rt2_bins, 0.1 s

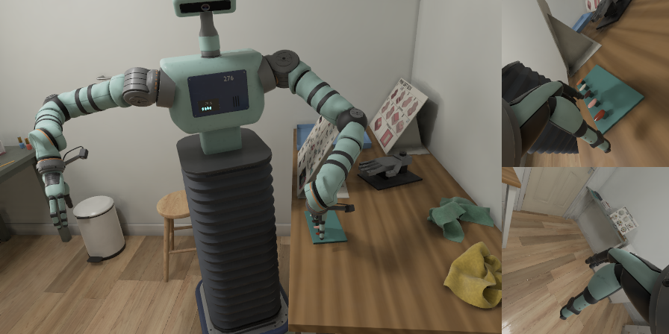R 285 -479 222, 0 0 -100, 100 0 0, 81, tips 13 -10 103, 18 89 104, 3 90 105. L 370 204 53, -3 1 -100, 96 -27 -3, 60, tips 12 10 103, 12 -87 105, 5 -37 62. Base. Camera 1165 -184 676, -88 21 -42, 27 96 -8

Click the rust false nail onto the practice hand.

0 128 128 128 128 128 128 0 128 128 128 128 128 128 128 128 128 128 128 126 128 128 128 95 128 124 128 128 132 125 128 128 128 128 128 128
